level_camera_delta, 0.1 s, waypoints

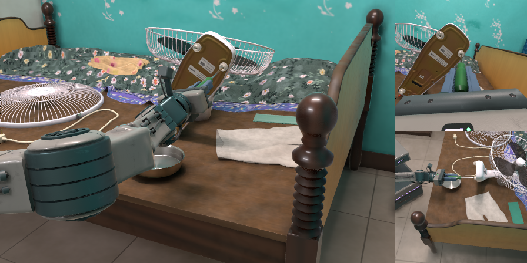R 7 294 981, 45 -10 89, 86 -24 -46, 20. Camera 1007, -1 39 92, 100 2 0

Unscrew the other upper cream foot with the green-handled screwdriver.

R497498502462510418480
